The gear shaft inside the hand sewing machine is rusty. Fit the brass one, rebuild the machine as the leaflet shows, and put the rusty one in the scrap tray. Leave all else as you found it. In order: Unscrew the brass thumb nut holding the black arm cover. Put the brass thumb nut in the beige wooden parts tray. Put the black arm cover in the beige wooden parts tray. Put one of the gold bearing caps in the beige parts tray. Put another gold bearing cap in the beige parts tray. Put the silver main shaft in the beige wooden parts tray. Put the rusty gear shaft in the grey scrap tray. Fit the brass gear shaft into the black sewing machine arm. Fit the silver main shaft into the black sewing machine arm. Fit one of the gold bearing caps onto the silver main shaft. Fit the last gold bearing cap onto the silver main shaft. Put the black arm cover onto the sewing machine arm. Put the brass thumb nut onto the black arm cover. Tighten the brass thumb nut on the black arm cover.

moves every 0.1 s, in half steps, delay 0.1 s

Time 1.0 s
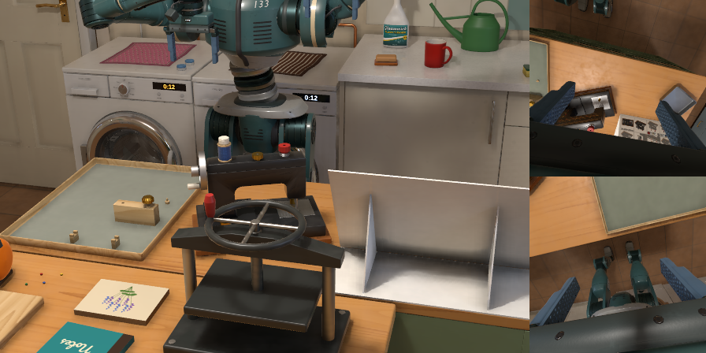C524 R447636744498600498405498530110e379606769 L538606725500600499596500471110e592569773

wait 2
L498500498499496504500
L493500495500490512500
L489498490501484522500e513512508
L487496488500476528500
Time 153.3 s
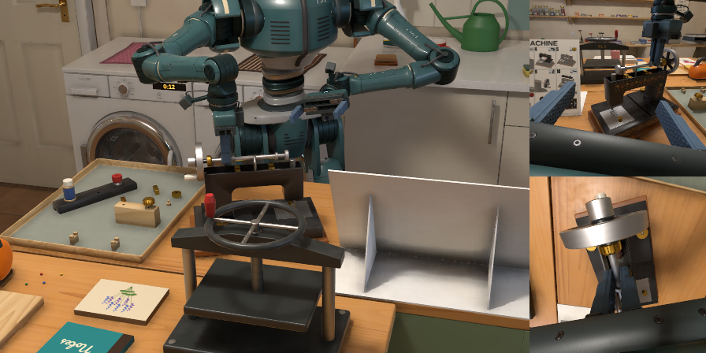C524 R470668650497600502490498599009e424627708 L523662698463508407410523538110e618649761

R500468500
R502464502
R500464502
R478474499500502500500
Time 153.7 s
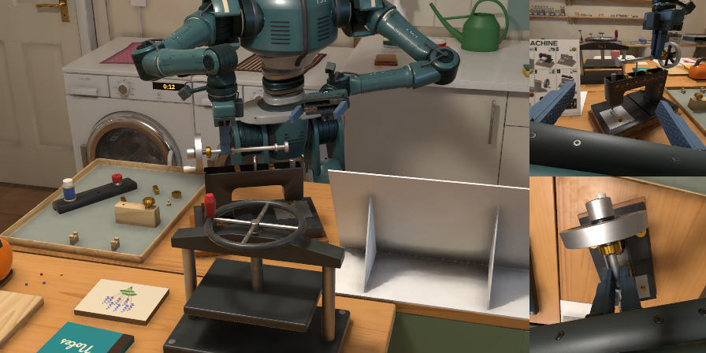C524 R470662650497600502490498599009e424624707 L523662698463508407410523538110e618649761

R454488496500506500500
R438492494500508500500
R434492495500508502500
R434492495500508502500
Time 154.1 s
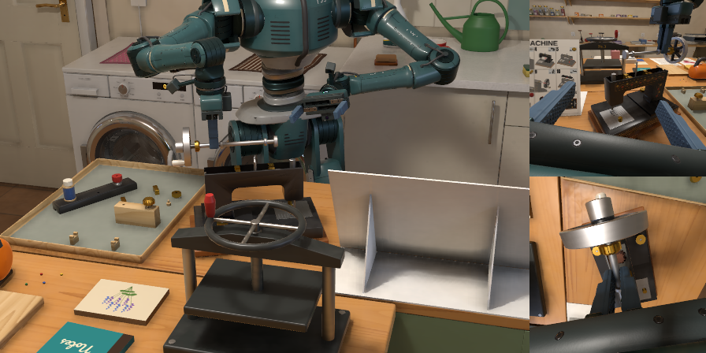C524 R462659649498600502494498600009e420623709 L523662698463508407410523538110e618649761

R432494493500510502500
R432496493500510500500
R432496495500508500500
R432496495500508502500
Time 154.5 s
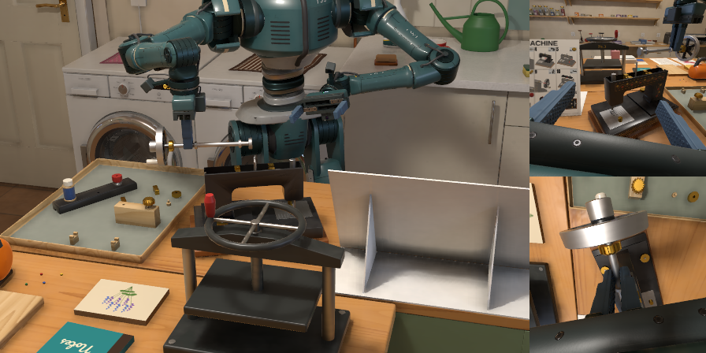C524 R448658647498600502500498600009e415622713 L523662698463508407410523538110e618649761

R432498495500508502500
R434506495498510502500
R436514497496510503500
R438520498494510503500
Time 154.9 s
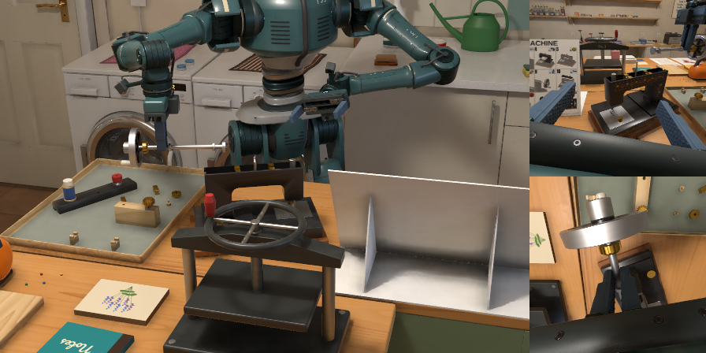C524 R433659646497600502507499600009e410621716 L523662698463508407410523538110e618649761

R436522497493512505500
R436520497493512505500
R438520498494510503500
R438520496494510503500
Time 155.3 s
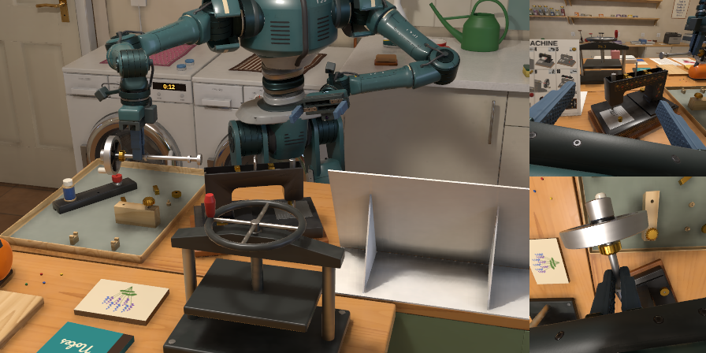C524 R419664646495600497515504599009e405622721 L523662698463508407410523538110e618649761

R436520497495512505500
R436518499495512505500
R436518499493510505500
R437520500494510503500
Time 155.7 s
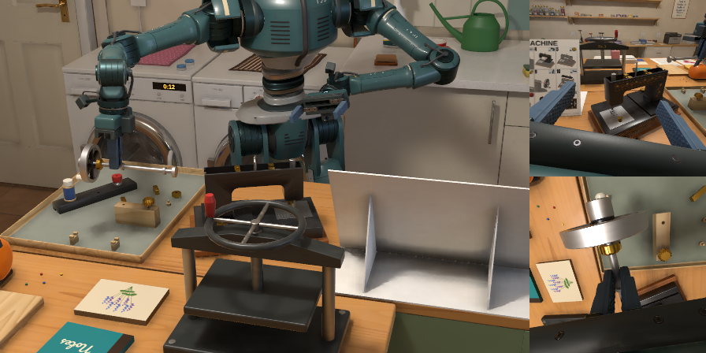C524 R405669645492599494523508597009e402623725 L523662698463508407410523538110e618649761

R444524499496510503500
R456532498495506505500
R468542500497502506500
R470546500499500506500
